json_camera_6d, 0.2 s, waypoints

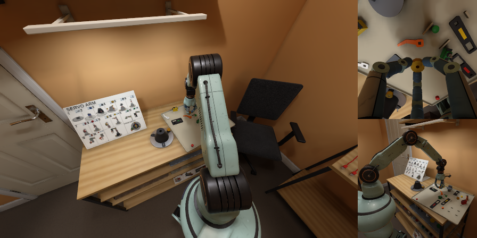R 82 -57 940, 2 67 74, 65 55 -52, 21, tips 0 -19 146, 17 9 147, -15 9 147. Base. Head -48 48. Camera 1553, 0 -67 -74
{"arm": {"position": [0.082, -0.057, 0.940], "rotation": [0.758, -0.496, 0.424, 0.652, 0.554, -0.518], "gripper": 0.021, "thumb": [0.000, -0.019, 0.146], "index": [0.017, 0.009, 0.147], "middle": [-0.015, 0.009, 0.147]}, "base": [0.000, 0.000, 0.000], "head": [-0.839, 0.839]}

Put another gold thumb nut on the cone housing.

{"arm": {"position": [-0.006, -0.040, 0.913], "rotation": [0.632, -0.582, 0.512, 0.775, 0.459, -0.435], "gripper": 0.006, "thumb": [0.000, -0.013, 0.143], "index": [0.007, 0.005, 0.142], "middle": [-0.006, 0.004, 0.142]}, "base": [0.000, 0.000, 0.000], "head": [-0.836, 0.838]}
